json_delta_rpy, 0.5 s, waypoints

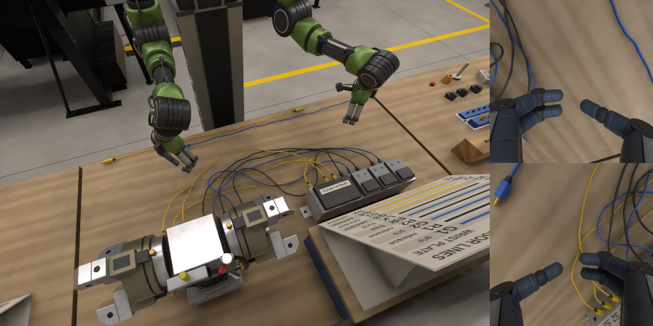R 413 -253 73, 18 9 -98, 70 69 19, 22, tips 0 -20 129, 12 19 130, -12 19 131. L 414 360 73, 8 -9 -99, -75 65 -12, 22, tips 0 20 129, 12 -19 131, -12 -19 131. Base. Camera 853 -192 691, -52 18 -84, 34 94 -1

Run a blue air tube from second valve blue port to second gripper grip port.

{"right": {"position": {"x": -118.1, "y": 25.4, "z": -28.3}, "rotation": {"roll": 5.1, "pitch": -0.6, "yaw": -37.7}, "thumb": {"thumb_x": 0.0, "thumb_y": 0.5, "thumb_z": -0.6}, "index": {"index_x": 0.0, "index_y": 0.1, "index_z": -0.1}, "middle": {"middle_x": 0.0, "middle_y": 0.1, "middle_z": -0.1}}, "left": {"position": {"x": -118.3, "y": 123.4, "z": -29.1}, "rotation": {"roll": -2.3, "pitch": -4.5, "yaw": 34.3}, "grip": 0.17, "thumb": {"thumb_x": 0.0, "thumb_y": 0.3, "thumb_z": 0.5}, "index": {"index_x": 0.0, "index_y": -0.1, "index_z": -0.1}, "middle": {"middle_x": 0.0, "middle_y": -0.9, "middle_z": -0.2}}}
